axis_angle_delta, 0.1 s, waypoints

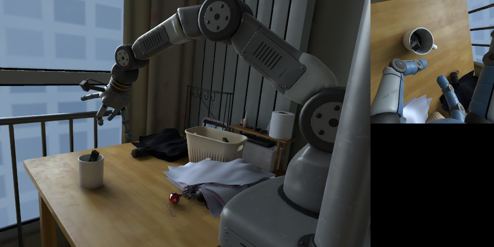R 607 152 233, 53 7 -84, 42 -88 19, 26, tips 0 -20 123, 96 0 109, 0 19 123, -93 0 112. Camera -141 492 427, 73 -65 -23, -65 -76 7

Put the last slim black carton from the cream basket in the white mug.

position: -2.3 -7.2 0.3; rotation: -0.36 0.20 -0.91 2.3; gripper: 2.5; thumb: 0.0 -0.1 0.0; index: 0.0 0.0 0.0; middle: 0.0 0.0 0.0; ring: -0.3 0.0 -0.3
